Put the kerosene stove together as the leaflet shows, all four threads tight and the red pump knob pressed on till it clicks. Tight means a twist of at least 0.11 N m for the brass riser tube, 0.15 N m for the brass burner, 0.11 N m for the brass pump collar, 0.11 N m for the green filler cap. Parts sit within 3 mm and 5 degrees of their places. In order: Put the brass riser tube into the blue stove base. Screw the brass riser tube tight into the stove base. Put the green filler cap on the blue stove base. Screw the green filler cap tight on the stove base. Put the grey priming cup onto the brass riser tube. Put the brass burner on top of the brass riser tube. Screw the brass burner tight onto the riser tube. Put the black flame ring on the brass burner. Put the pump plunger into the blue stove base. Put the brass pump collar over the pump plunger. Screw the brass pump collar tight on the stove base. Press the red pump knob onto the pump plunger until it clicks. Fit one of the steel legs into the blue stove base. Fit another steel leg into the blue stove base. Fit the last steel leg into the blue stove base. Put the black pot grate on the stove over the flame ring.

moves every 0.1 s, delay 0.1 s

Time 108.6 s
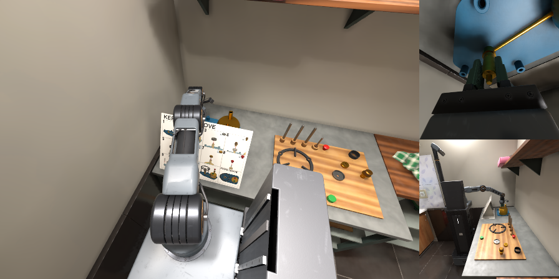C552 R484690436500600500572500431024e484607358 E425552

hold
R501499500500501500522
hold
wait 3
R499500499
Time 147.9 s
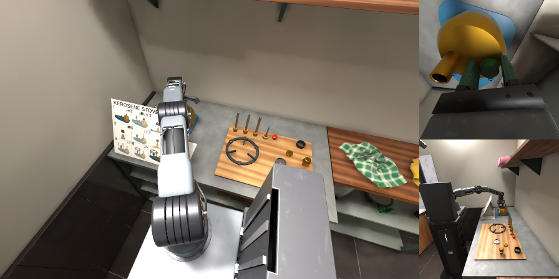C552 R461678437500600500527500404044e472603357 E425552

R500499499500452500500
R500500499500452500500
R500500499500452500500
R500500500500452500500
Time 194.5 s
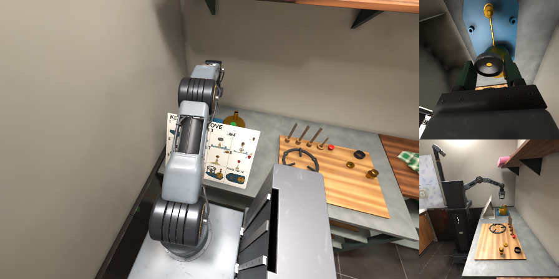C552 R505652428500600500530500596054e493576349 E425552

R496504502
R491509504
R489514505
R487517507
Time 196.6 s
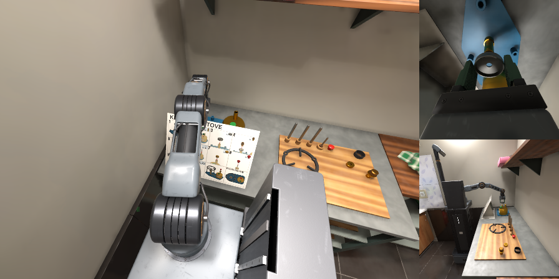C552 R490675436500600500530500596054e486597356 E425552

R501506499
R501506499
R500505500
R500504500
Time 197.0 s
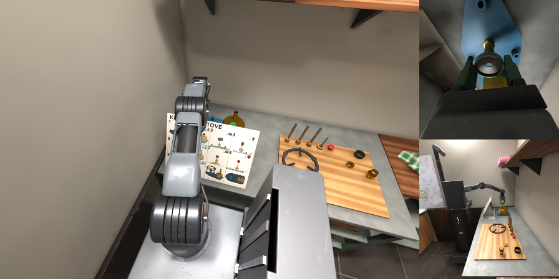C552 R490677436500600500530500596054e487598357 E425552

R501503500
hold
hold
hold
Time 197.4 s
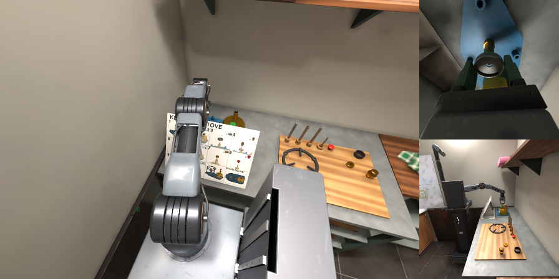C552 R490679436500600500530500596054e487599357 E425552

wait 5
R500501499
R500502499
R500502500
R500502500
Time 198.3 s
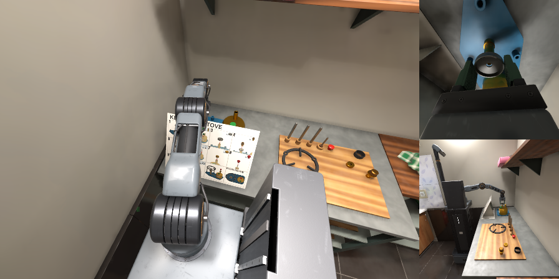C552 R490679436500600500530500596054e487599357 E425552

R500502500
hold
R500501500
R501502500
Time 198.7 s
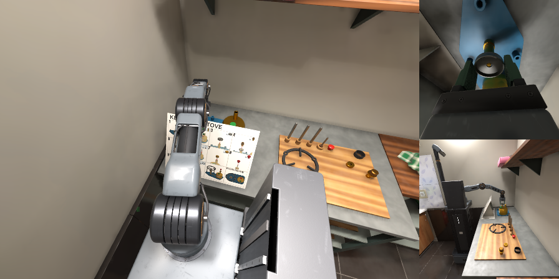C552 R490680436500600500530500596054e487600357 E425552

hold
R500501500
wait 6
R499501500
R499502500
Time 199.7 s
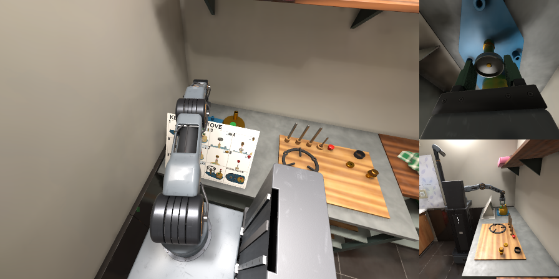C552 R490681436500600500530500596054e487600357 E425552

R499502500
R499502500
R499503500
R499503500
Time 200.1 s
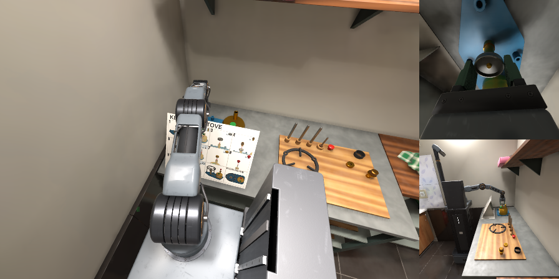C552 R490682436500600500530500596054e487601357 E425552

R500503500
R500503499
R500503499
R500502500
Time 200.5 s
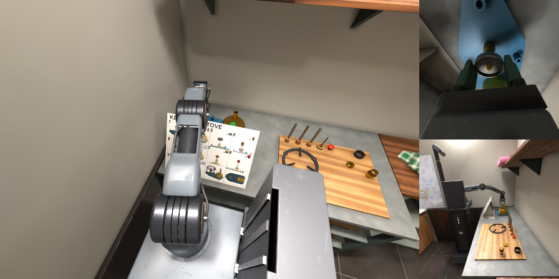C552 R490683436500600500530500596054e487601357 E425552

hold
R500502501
hold
hold
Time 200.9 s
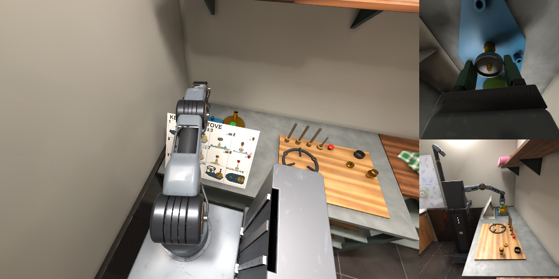C552 R490683436500600500530500596054e487602357 E425552

hold
hold
hold
R500502500500500500512
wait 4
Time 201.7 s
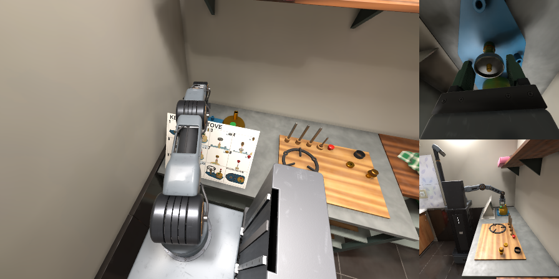C552 R490684436500600500530500596066e487602357 E425552

hold
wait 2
R500495499
R500489499
R500484500
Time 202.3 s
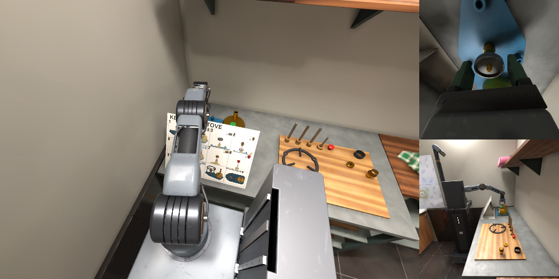C552 R490682435500600500530500596066e487600357 E425552

R500481500
R500482500
R501484500
R500489501
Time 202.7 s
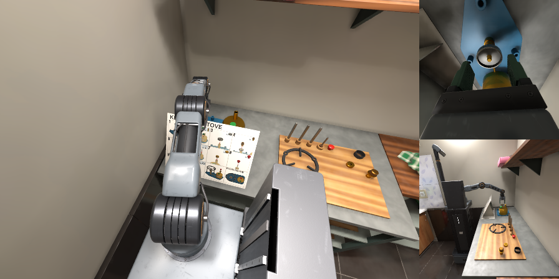C552 R490675436500600500530500596066e487595356 E425552

R499494501
R499498500
R500499500
hold
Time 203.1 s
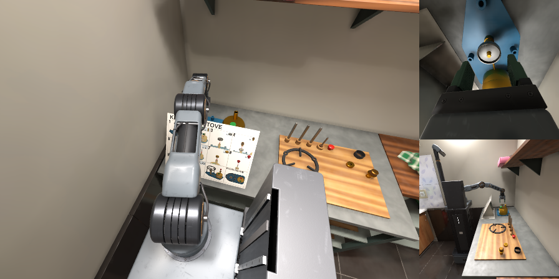C552 R490672436500600500530500596066e487595356 E425552

hold
R508492498500503500500
R517484495500507500500
R523479492500510500500
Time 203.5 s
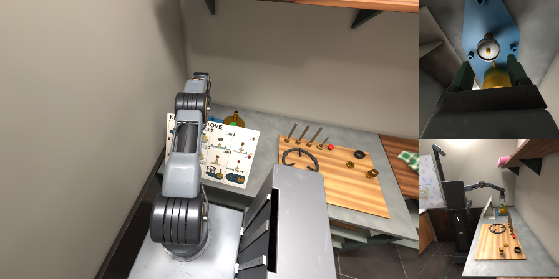C552 R494669435500600500534500594066e488591355 E425552

R525478490500513500500
R528476490500514500500
R531476488500514500500
R533480485499514500500
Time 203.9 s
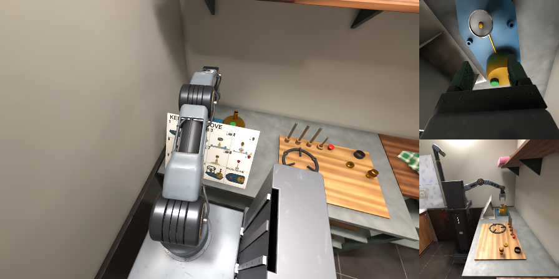C552 R506659430500600500553500585066e494581351 E425552

R534485484499514500500
R536490484500514500500
R536494484500514500500
R538498484500514499500
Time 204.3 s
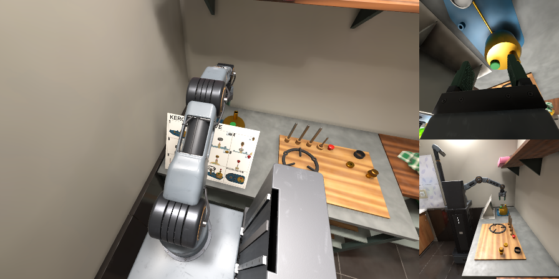C552 R522654423499600500570501572066e501575346 E425552

R538500485500513499500
R538500484499513500500
R537499483499514500500
R537498483500514500500
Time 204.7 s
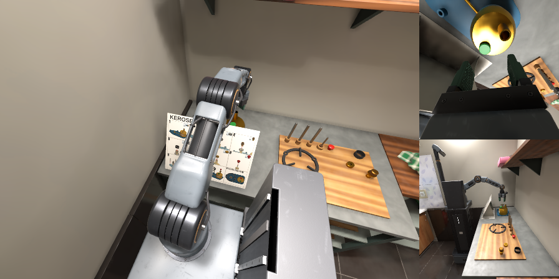C552 R538654416500600499583501556066e509573343 E425552

R537497483500514500500
R535498485500513500500
R533499486500513499500
R530499487500512499500
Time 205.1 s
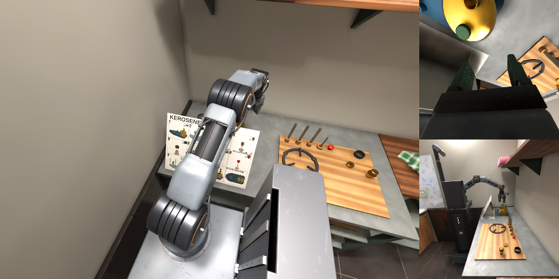C552 R554653409500600500593500537066e516573339 E425552

R526498488500510500500
R522499490500507500500
R517500492500505500500
R509501496
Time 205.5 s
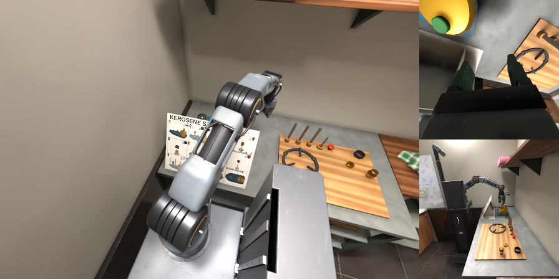C552 R564653405500600500597500526066e521575337 E425552

hold
hold
hold
B498500499
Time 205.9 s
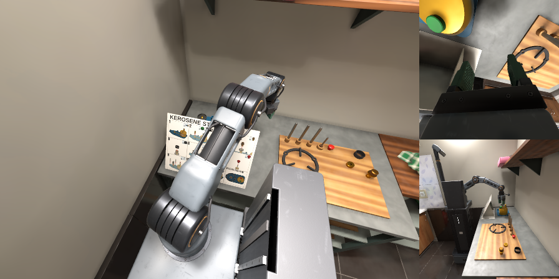C552 R565653405500600500597500526066e521575337 E425552

B494500498
B492500497
B494500497
B494500499
